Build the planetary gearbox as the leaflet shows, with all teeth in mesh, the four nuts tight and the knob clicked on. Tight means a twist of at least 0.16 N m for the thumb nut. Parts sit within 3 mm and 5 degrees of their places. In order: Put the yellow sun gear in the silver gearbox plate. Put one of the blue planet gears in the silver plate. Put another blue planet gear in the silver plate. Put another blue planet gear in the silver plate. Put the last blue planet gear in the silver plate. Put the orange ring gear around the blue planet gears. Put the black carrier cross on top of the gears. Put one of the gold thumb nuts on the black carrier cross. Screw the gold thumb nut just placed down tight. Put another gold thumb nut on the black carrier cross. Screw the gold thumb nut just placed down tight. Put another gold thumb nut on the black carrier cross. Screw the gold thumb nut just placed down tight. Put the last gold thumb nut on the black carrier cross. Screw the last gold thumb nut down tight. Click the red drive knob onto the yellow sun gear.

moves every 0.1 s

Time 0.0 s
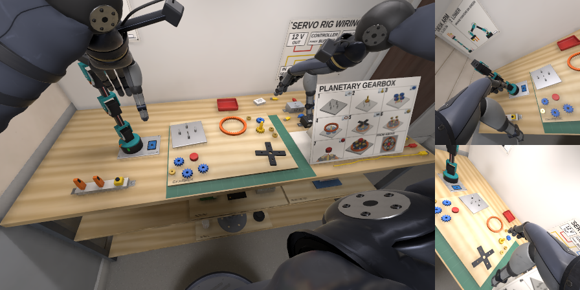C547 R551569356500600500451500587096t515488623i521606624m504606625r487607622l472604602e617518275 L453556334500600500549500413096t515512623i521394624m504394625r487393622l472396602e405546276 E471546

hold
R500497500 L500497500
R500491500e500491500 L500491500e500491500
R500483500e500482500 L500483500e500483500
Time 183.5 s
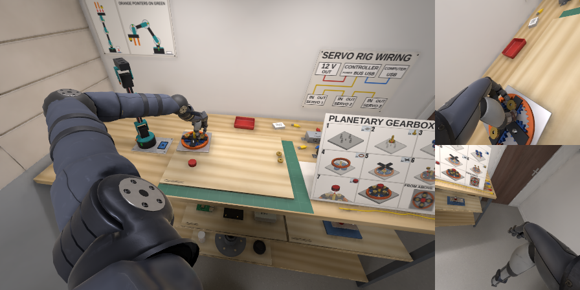C540 R632571194500600500579500562096t515488623i521606624m504606625r487607622l472604602e563521117 L480624414500600499448500415013t517473624i515433625m507457569r490459560l479461555e415551338 E552540

L501501499500487500500i500499500m500500502r500501504l500500502
L501501499500475501500m500500502r500499503l500500502
L502500499500467501500r500500502
L502499500500461500500m500500502r500500502l501500502
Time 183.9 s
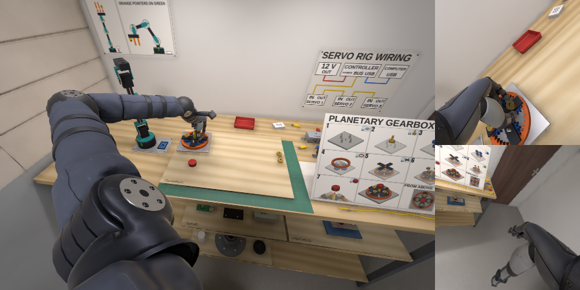C540 R632571194500600500579500562096t515488623i521606624m504606625r487607622l472604602e563521117 L480625414500600499476499403015t515475624i515431625m507457571r490459564l478461558e416552339 E552540

L501499500501457500500m500500502
L500500500501455500500
L501500500500462500500m500499502l500500501
L501500500500479501500
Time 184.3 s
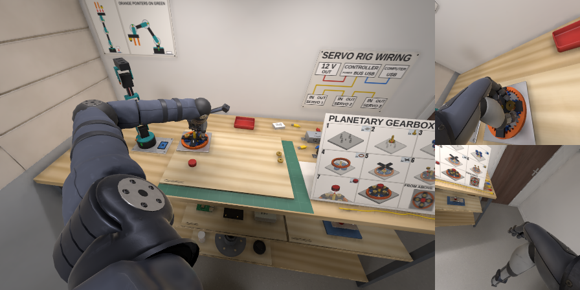C540 R632571194500600500579500562096t515488623i521606624m504606625r487607622l472604602e563521117 L480624414501600500536500407015t515475624i515431625m507457573r490460566l479461559e423561344 E552540

L500500500500493501500
hold
hold
Lt500496500i500504500
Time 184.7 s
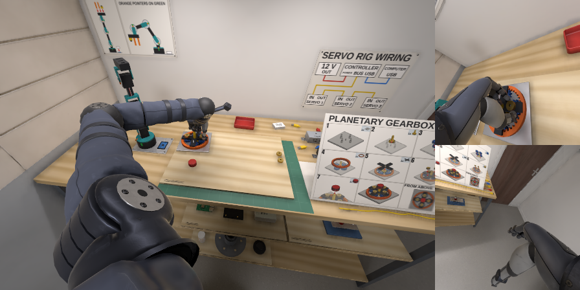C540 R632571194500600500579500562096t515488623i521606624m504606625r487607622l472604602e563521117 L480624414500600500542500409016t515475624i515431625m507457574r490460566l479461560e424563345 E552540

L500501500
Li500505500
Lt499497500i500505500
Lt499497500i500505500
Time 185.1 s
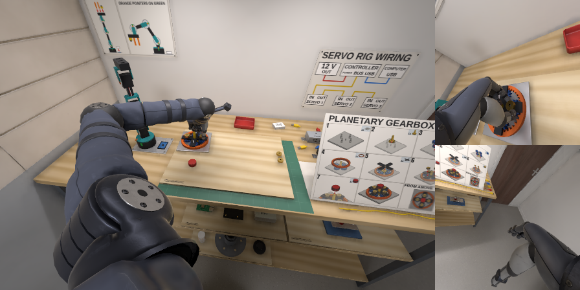C540 R632571194500600500579500562096t515488623i521606624m504606625r487607622l472604602e563521117 L480625414500600500541500409009t515471624i515436625m507456574r490460566l479461560e424563345 E552540

Lt500501500i500501500
Lt500495499i501507498m500500499l500500499
Lt501486496i502515495m500500497r500500497l500500497
Lt502479493i504521492l501500497
Lm500500497r500500497
Lt502480493i504521492m500500497r500500497l501499497
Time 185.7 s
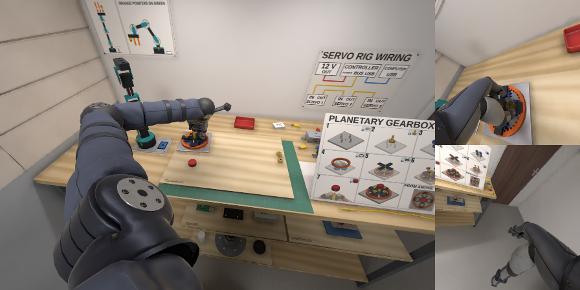C540 R632571194500600500579500562096t515488623i521606624m504606625r487607622l472604602e563521117 L480625414500600500541500409006t516469624i516438625m507456571r490460563l479461557e424563345 E552540

Lm500500497
Lm500500497r500500497
Lm500500497r500500497l500500498
hold
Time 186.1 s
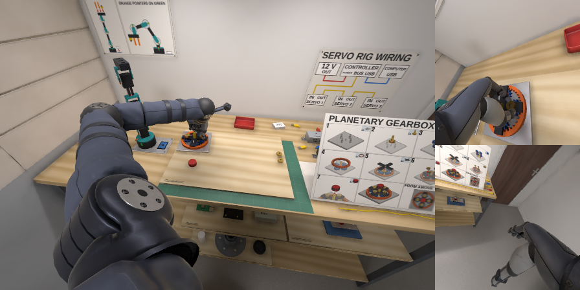C540 R632571194500600500579500562096t515488623i521606624m504606625r487607622l472604602e563521117 L480625414500600500542500409006t516469624i517438625m507456567r491460559l479460553e424562345 E552540

Lm500500497r500499497l500500498
L500500500499505500500
L500500500499518500500
L500500499500529500500m500499498r499499499l500499499
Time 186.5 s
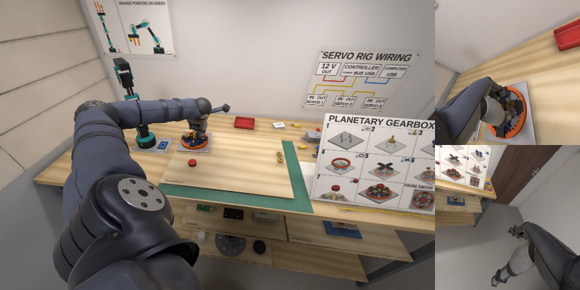C540 R632571194500600500579500562096t515488623i521606624m504606625r487607622l472604602e563521117 L480625414500600499526500403007t518469624i517438625m507456564r491459557l479460552e422561344 E552540

L500500499500533499500
L500500500500533499500
L501501500500534500500t497481494r500498499l500499499e487486490
L501501499500534500500
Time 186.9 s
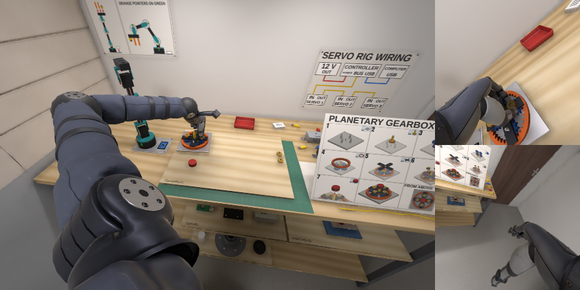C540 R632571194500600500579500562096t515488623i521606624m504606625r487607622l472604602e563521117 L479625414499600500478500403007t522468624i516438626m507455563r490457556l478459551e416553340 E552540

L501501499500534499500t494481494
L501501499500529499500
L500501500500516500500
L497500501
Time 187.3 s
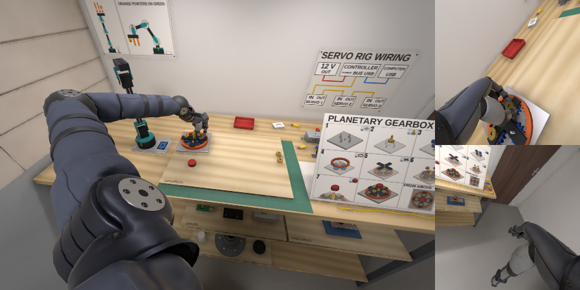C540 R632572195500600500579500562096t515488623i521606624m504606625r487607622l472604602e562521117 L480625414500600500448500415005t520467624i517438626m507455563r490457556l478458550e415551338 E552540

R499499501 L496500501
hold
Lt496489497i501513496
Lt499498499i500502499
Lt500501500i500499500
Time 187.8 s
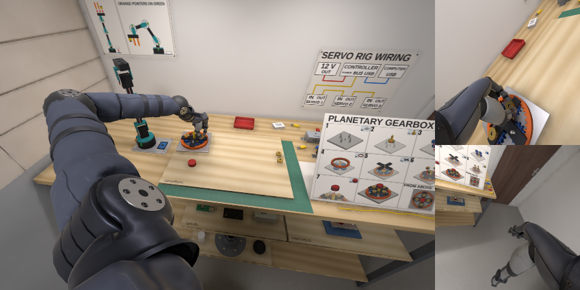C540 R632572195500600500579500562096t515488623i521606624m504606625r487607622l472604602e562521117 L480625414500600500447500415006t521468624i517437626m507455563r490457556l478458550e414551338 E552540

L496501501t499502500i500498500
Lt499504500i500498500
R500500499 L499500501t498506500i500495500m500500502r500501501l500501501
R500500499 L500500500t497508500i499492499m500501506r500501502l501503503
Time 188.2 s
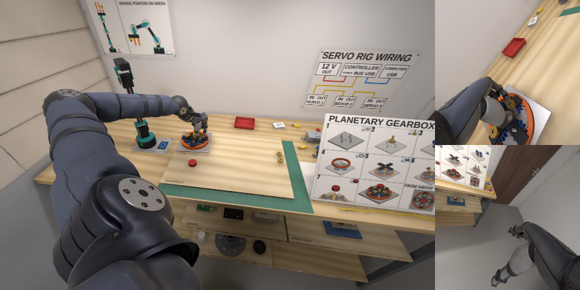C540 R632572194500600500579500562096t515488623i521606624m504606625r487607622l472604602e563521117 L479625414500600500448500415013t520472624i517433626m507455563r490457556l478459551e415551338 E552540

Lt496506500i498493499r500502506l500501504
Lt496504500i498497499m499500506r500501504l500501503
Li499500500m499500506r500501507l501500506
Lr500501505l501501504
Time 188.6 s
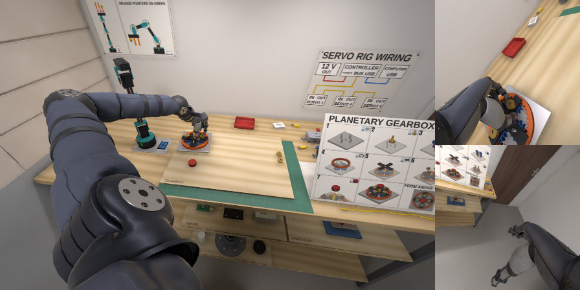C540 R632571194500600500579500562096t515488623i521606624m504606625r487607622l472604602e563521117 L479625414500600500448500415021t516478624i515427625m506456571r490459562l478461555e415551338 E552540

Lm500500502r500501504l501500504
L501495500m500500501
L502485500r500500501l500500501
L507475498500501500500m500500501
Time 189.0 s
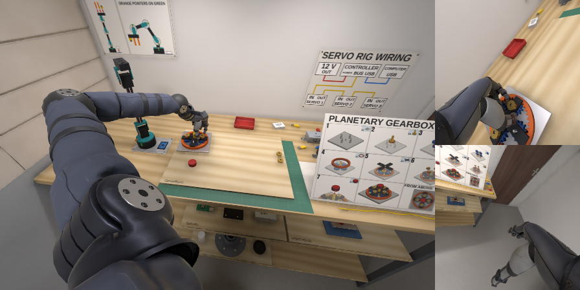C540 R632571194500600500579500562096t515488623i521606624m504606625r487607622l472604602e563521117 L480622414500600500448500415022t516479624i515427625m506457574r490460566l479461559e414550338 E552540

L520470494501503500500
L535473491502505501500
L548484487502508502500
L556495485503510503500
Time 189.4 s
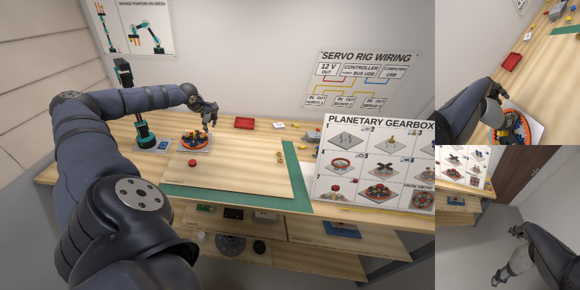C540 R632571194500600500579500562096t515488623i521606624m504606625r487607622l472604602e563521117 L490612412499600502443501418021t516479624i515427625m506457574r490460566l479461559e417554341 E552540

L560500484504512504500
L561501483505513504500
L561501481505514504500e538526519
L560500481505514503500e540521517
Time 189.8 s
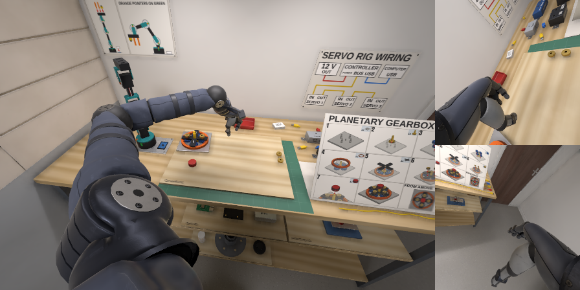C540 R632571194500600500579500562096t515488623i521606624m504606625r487607622l472604602e563521117 L515612404494599508429502429021t516479624i515427625m506457574r490460566l479461559e431566349 E552540

L560500482505514503500e543520515
L559501482505514504500e547520513
L560499482504514504500e551516511
L560499482504513504500
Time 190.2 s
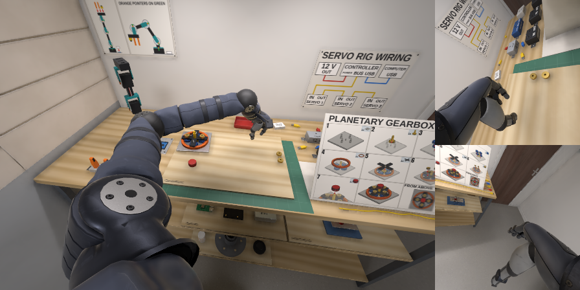C540 R632571194500600500579500562096t515488623i521606624m504606625r487607622l472604602e562521117 L544612396491598517415501448021t516479624i515427625m506457574r490460566l479461559e451574354 E552540

L559499482504512503500
L553506484504510502500
L540517488503508502500
L525526493502506501500
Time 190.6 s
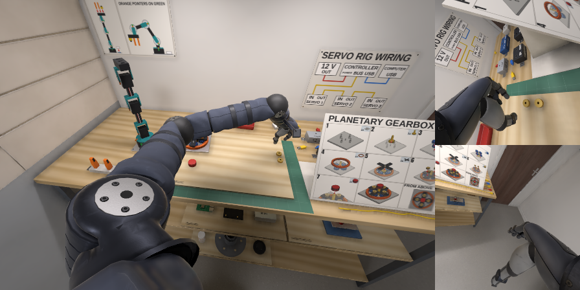C540 R632572194500600500579500562096t515488623i521606624m504606625r487607622l472604602e562521117 L566615390490597524408500461021t516479624i515427625m506457574r490460566l479461559e470579355 E552540

L512528497
L504522499
L501512499
hold
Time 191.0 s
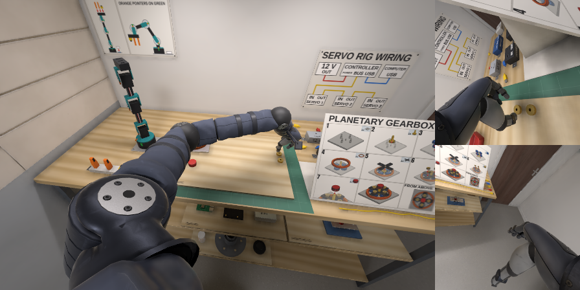C540 R632571194500600500579500562096t515488623i521606624m504606625r487607622l472604602e563521117 L569624389490596525407500464021t516479624i515427625m506457574r490460566l479461559e473582354 E552540

hold
hold
L497509503501500500500
L495518505
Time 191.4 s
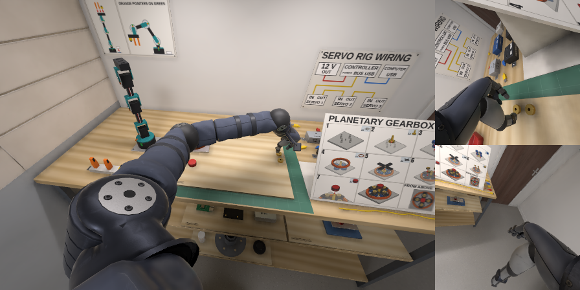C540 R632571194500600500579500562096t515488623i521606624m504606625r487607622l472604602e562521117 L569626390490596526407500464021t516479624i515427625m506457574r490460566l479461559e473583354 E552540

L495521506
L497517506500501500500
L499510503
hold
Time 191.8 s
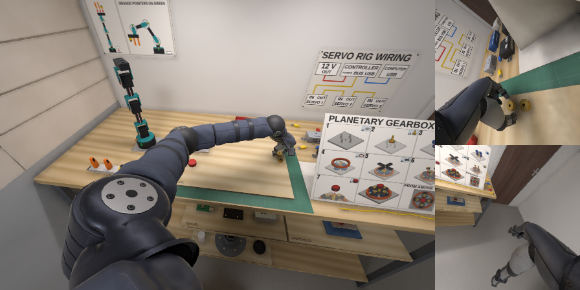C540 R632571194500600500579500562096t515488623i521606624m504606625r487607622l472604602e562521117 L568632392490596526406500465021t516479624i515427625m506457574r490460566l479461559e472585353 E552540

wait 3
Lt500497500i500504500
Lt500496500
Li500505500
Lt499497500i499505500
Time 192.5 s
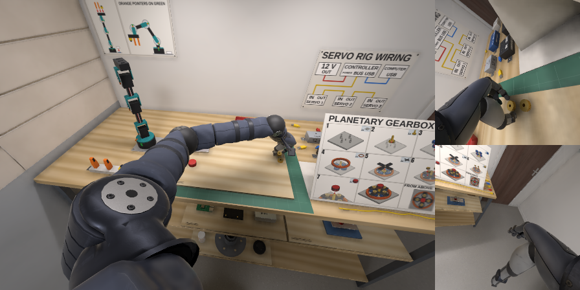C540 R632571194500600500579500562096t515488623i521606624m504606625r487607622l472604602e562521117 L568632392490596526406500465016t516475624i515432625m506457574r490460566l479461559e472585353 E552540

Lt499497500
Lt499497500i500505500
Lt500497500i501505500
Lt500496500i501505500
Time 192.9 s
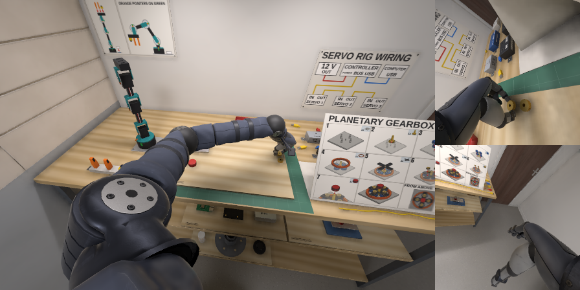C540 R632571194500600500579500562096t515488623i521606624m504606625r487607622l472604602e562521117 L568632392490596526406500465010t515472624i515437626m506456574r490460566l479461559e472585353 E552540

Lt500496500
Lt500498500i500504499
Lt501494498i501508497m500500498r500500498l500500498
Lt501489497i501512496m500500497r500500497l501500497
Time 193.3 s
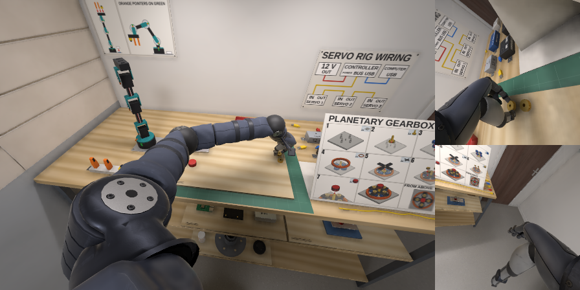C540 R632571194500600500579500562096t515488623i521606624m504606625r487607622l472604602e562521117 L568632392490596526406500465009t515472624i516439625m506456573r490460565l479461558e472585353 E552540

Li501510497m500500497
Lt501488497i501510497m500500497r500500497l501499497
Lm500500497r500500497
Lt502488497m500500497l500500498
Lm500500497r500500497l500500498
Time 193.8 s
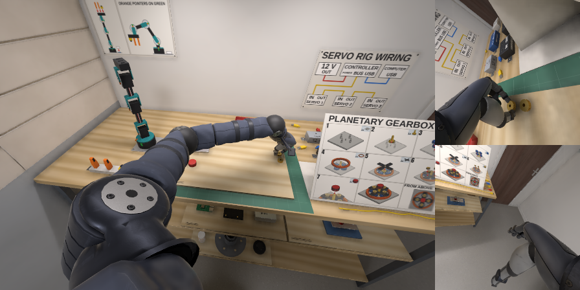C540 R632571194500600500579500562096t515488623i521606624m504606625r487607622l472604602e562521117 L568632392490596526406500465008t514471624i515439625m506456569r490460561l479460555e472585353 E552540

L500498500
L500488500m500500497r500499497l500499498
L500475500
L497462500500499500500m500500497l500499498e499482506
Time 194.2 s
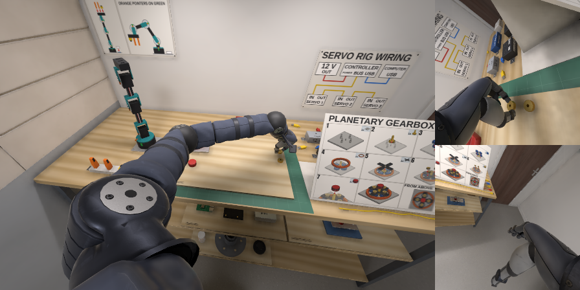C540 R632571194500600500579500562096t515488623i521606624m504606625r487607622l472604602e562521117 L568627392491596526407500464008t515471624i515439625m506456566r490459558l479460552e472584353 E552540

L492455501500498500500m500500497r499499499
L475461508500496500500
L456475515499495500500
L444488520499495501500m500499499r500499499l500499500
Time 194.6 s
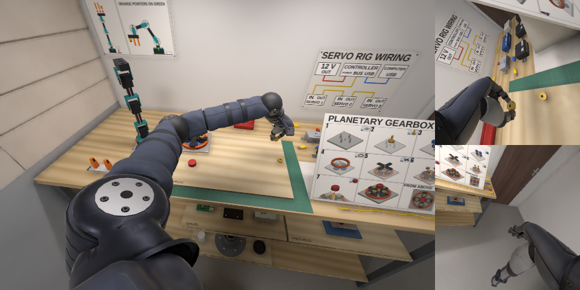C540 R632572194500600500579500562096t515488623i521606624m504606625r487607622l472604602e562521117 L557612395489596525408500460008t515471624i515439625m506456563r490458557l478459551e463576356 E552540

L440497522499494501500
L439500522500494500500
L439501521500494500500
L440500521499493500500
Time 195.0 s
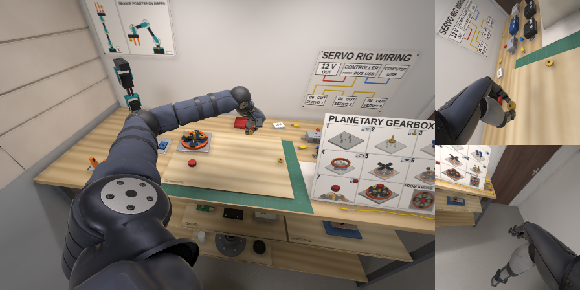C540 R632572194500600500579500562096t515488623i521606624m504606625r487607622l472604602e562521117 L532611404487596524412500452009t515471624i515439625m506455562r490458556l478458551e442571353 E552540

L441500521499493500500
L441500520499493500500
L440500519499493500500
L440499519500493501500
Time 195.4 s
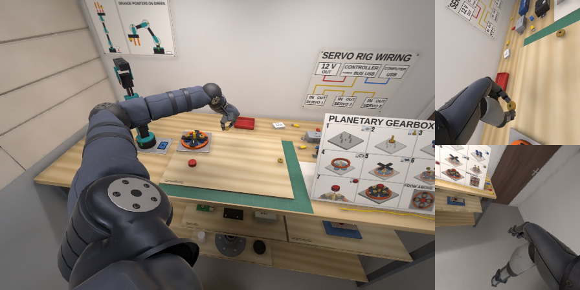C540 R632572194500600500579500562096t515488623i521606624m504606625r487607622l472604602e563521117 L510611411485596522417500444009t515471624i515439625m506455562r490458556l478458551e426562346 E552540

L441499519500494501500
L442500519499495500500
L443502519500495500500
L453510516500496500500
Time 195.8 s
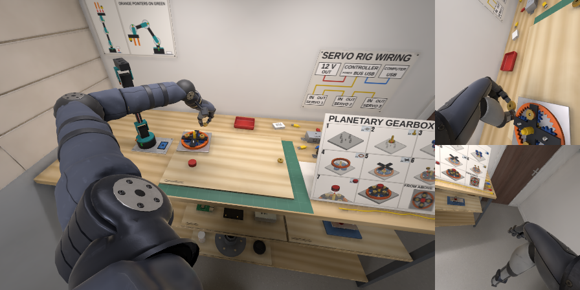C540 R632572194500600500579500562096t515488623i521606624m504606625r487607622l472604602e563521117 L481611421483596520423499437009t515471624i515439625m506455562r490458556l478458551e416553340 E552540

L467517512500497500500
L483522507
L494521502
L499514500
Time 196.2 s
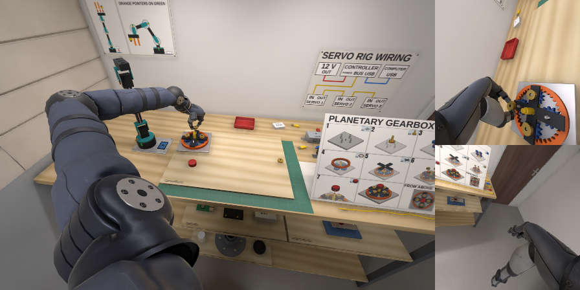C540 R632572194500600500579500562096t515488623i521606624m504606625r487607622l472604602e563521117 L472620424482597519424499435009t515471624i515439625m506455562r490458556l478458551e415552339 E552540

hold
hold
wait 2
L501501500
L501503500499500500500
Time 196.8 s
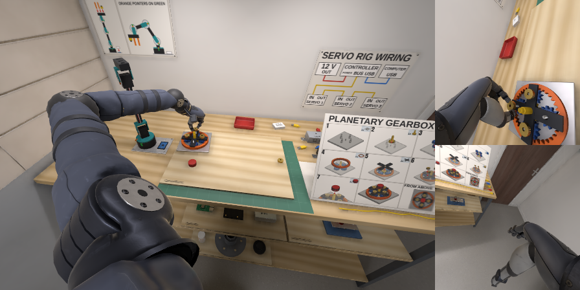C540 R632572194500600500579500562096t515488623i521606624m504606625r487607622l472604602e563521117 L472621424482596519424499435009t515471624i515439625m506455562r490458556l478458551e416552339 E552540

L500505500
L500505500
L500506500
L500505500500502500500
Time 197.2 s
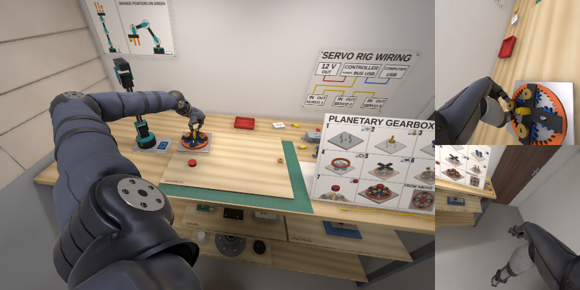C540 R632572194500600500579500562096t515488623i521606624m504606625r487607622l472604602e563521117 L472623424482597519424499435009t515471624i515439625m506455562r490458556l478458551e416553339 E552540

L499504499499512500500
L499502498499524500500
L499502498500531500500
L499502499500533500500
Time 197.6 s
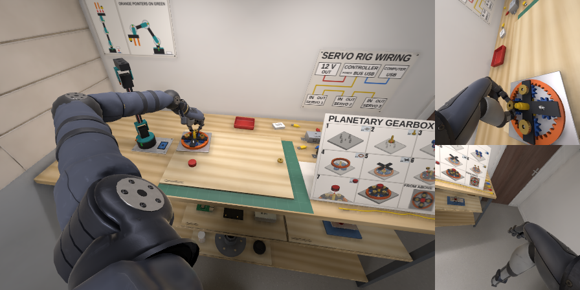C540 R632572194500600500579500562096t515488623i521606624m504606625r487607622l472604602e562521117 L472624424488597523409498459008t515470624i515439625m506455562r490458556l478458551e417554340 E552540

L499502499500534500500
L499502499500536499500
L500501499500527499500
L500501499499513500500
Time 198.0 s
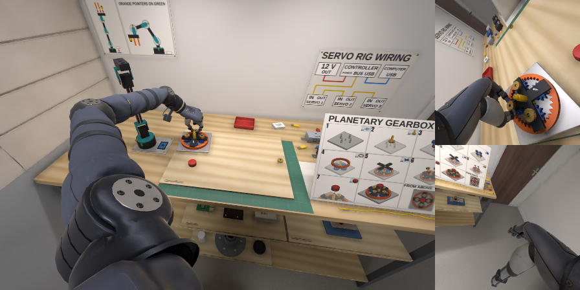C540 R632572194500600500579500562096t515488623i521606624m504606625r487607622l472604602e562521117 L472624424500597526400499504008t515470624i515439625m506455562r490458556l478458551e421559344 E552540

hold
hold
L501501499500500500500i502510497r500499499
Lt501495499i501505499
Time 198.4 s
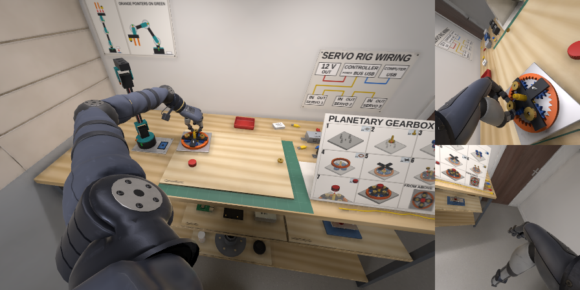C540 R632572194500600500579500562096t515488623i521606624m504606625r487607622l472604602e562521117 L472624424501597526400499507008t515470624i515439625m506455562r490457556l478458551e422560344 E552540

Lt501500500i500499500r500501500
Lt500502500i499498500r500501500
Lt500503500i499497500
L500501500t500503500i500496500
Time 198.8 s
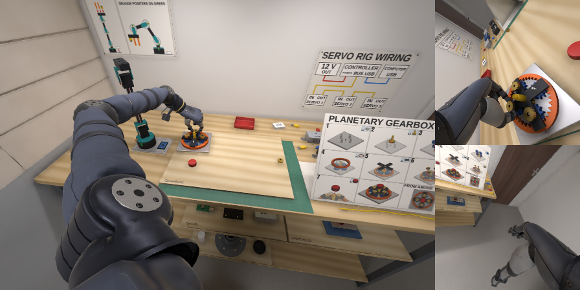C540 R632572194500600500579500562096t515488623i521606624m504606625r487607622l472604602e563521117 L473624423501597526400499507012t515473624i515437625m506455562r490458556l478458551e422560344 E552540

hold
Li500497500m500500502r500500502l500501501
Lm500501506r500500504l500500503
L499501500m500500507r500501503l500501504
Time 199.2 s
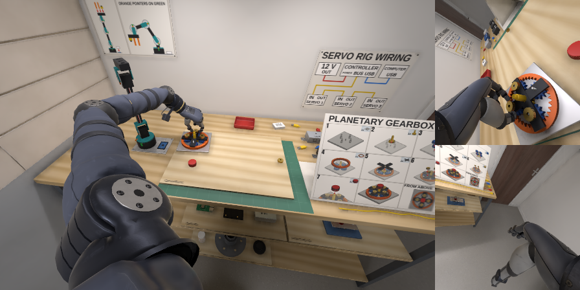C540 R632572194500600500579500562096t515488623i521606624m504606625r487607622l472604602e563521117 L472624423501597526400499507016t515475624i515432625m506455564r490458558l478459552e422560344 E552540

L498502499501500499500m500503506r500501506l501503504
L501502494502500499500m500502504l501502504
L508501485m500501504r500501504
L510500488r500500502
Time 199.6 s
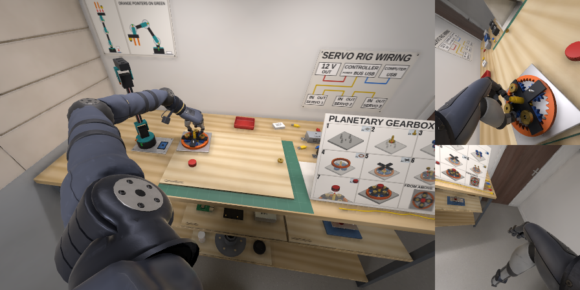C540 R632571194500600500579500562096t515488623i521606624m504606625r487607622l472604602e563521117 L474625421502596527400500507015t515475624i515432625m507458571r490459564l479461557e420558342 E552540

L506500500t500499500r500500502l500500502
L502501511m500499502
L501501515
L503501516
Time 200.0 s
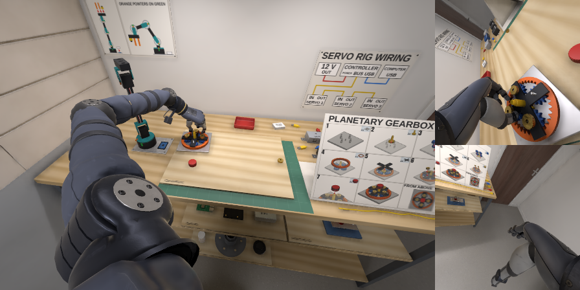C540 R632572194500600500579500562096t515488623i521606624m504606625r487607622l472604602e563521117 L475625423501596527400500507018t520478625i515432625m507457574r490459566l478461559e422560344 E552540

L505500516500500499500t494496499
L497500512t494494499
L479500506t496493499
L474498499t500498500
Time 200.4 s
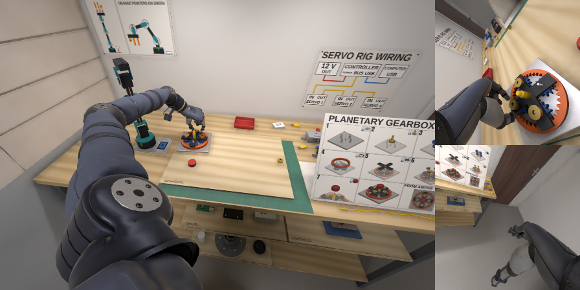C540 R632572194500600500579500562096t515488623i521606624m504606625r487607622l472604602e562521116 L472625427502596527400500507015t513474624i515432625m507457574r490459566l478461559e425563345 E552540

L484498493t502500500
L496500488t502501500
L498501485t501501500
R500500500 L496500482i502507499
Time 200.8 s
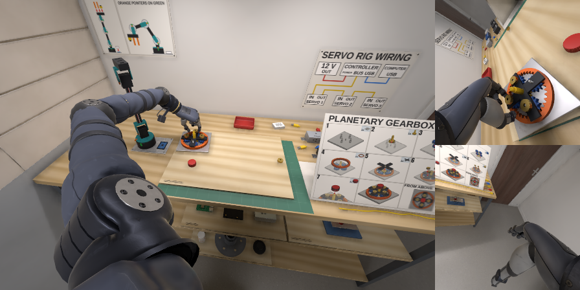C541 R632572194500600500579500562096t515488623i521606624m504606625r487607622l472604602e562521116 L468625424503596527400501506018t515474624i514425626m507457574r490459566l478461559e420559342 E552540

L494499483i502509499
L504500489i502511498
L520501495i501510498
L525501501i500502499
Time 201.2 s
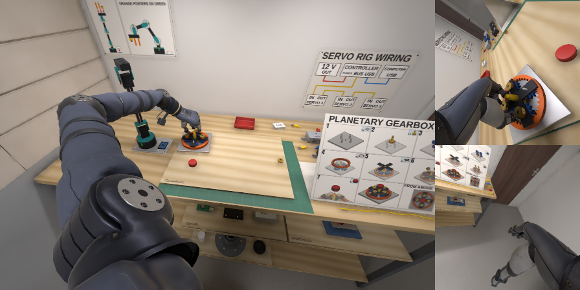C540 R632571195500600500579500562096t515488623i521606624m504606625r487607622l472604602e563521117 L471625419502596527400501507014t514475624i516435625m507457574r490459566l478461559e418556341 E552540

R501501499 L515500508t501500500i499498501
L505499512i499496501
L502499514
L504500515t496498500
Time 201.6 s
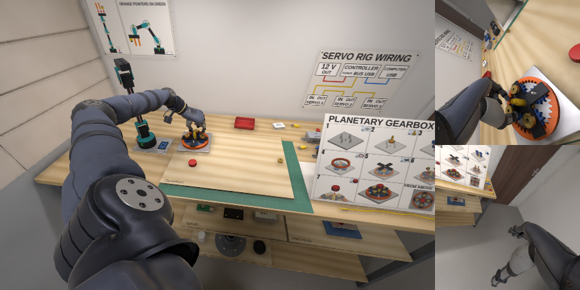C540 R632572195500600500579500562096t515488623i521606624m504606625r487607622l472604602e563521117 L475625423502596527400500507019t519478625i515432625m507456574r490459566l478461559e422560344 E552540

L506501515t495496499
L496500511t495494499
L478499506t497493499
L473498499t500498500
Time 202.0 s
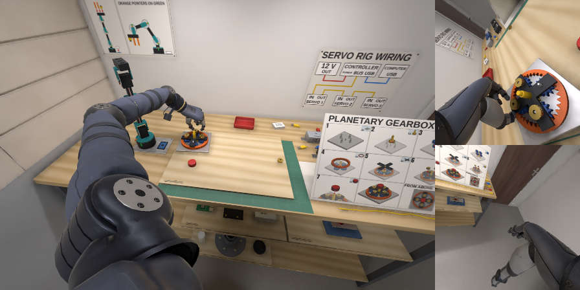C540 R632572194500600500579500562096t515488623i521606624m504606625r487607622l472604602e562521117 L472625427502596527400500507015t513474624i515432625m507456574r490459566l478461559e425563346 E552540

R499499499 L484499492t501500500
L496501488t502502500
R501500500 L498501485
R500500500 L496500483i502507499
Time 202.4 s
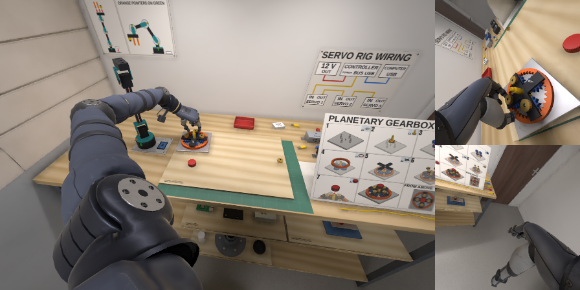C540 R632572194500600500579500562096t515488623i521606624m504606625r487607622l472604602e562521116 L468625424503596527400501507019t515475624i514425626m507456574r490459566l478461559e420559342 E552540

L495500484i502510499
L504500489i502512498
L520501494i501511498
L525501501i500503499
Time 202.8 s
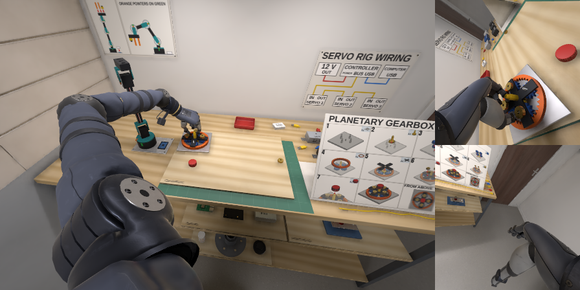C540 R632571195500600500579500562096t515488623i521606624m504606625r487607622l472604602e563521117 L471625419502596527400500507014t515475624i516435624m507457574r490459566l478461559e418556341 E552540

R501501499 L516500508i499498501
L505499512i499496501
L502499514
L503500515t496497500
